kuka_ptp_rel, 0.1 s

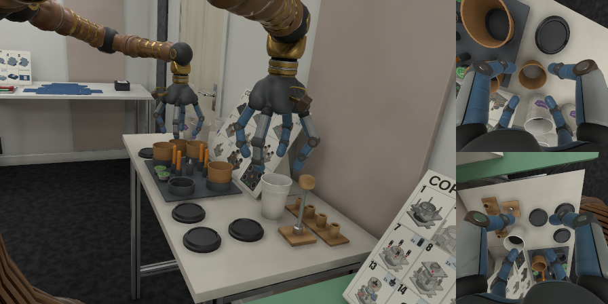R joints 68 95 -95 112 92 -83 -82, 617 -382 208, 1 0 -100, -60 80 -1, 101, tips 0 -60 179, 60 0 178, 0 60 179, -60 0 178. L joints 55 77 -98 119 74 -89 40, 584 217 97, 1 -1 -100, -91 42 -1, 95, tips 0 57 179, 58 0 179, 0 -57 179, -58 0 179. Torso joints 405. Base. Camera 222 -972 453, 41 85 -33, 91 -41 9

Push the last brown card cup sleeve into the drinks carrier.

L: PTP_REL {A1 0.13, A2 -0.18, A3 -0.28, A4 -0.12, A5 -0.22, A6 0.30, A7 0.15}
L: GRIP(95.3)
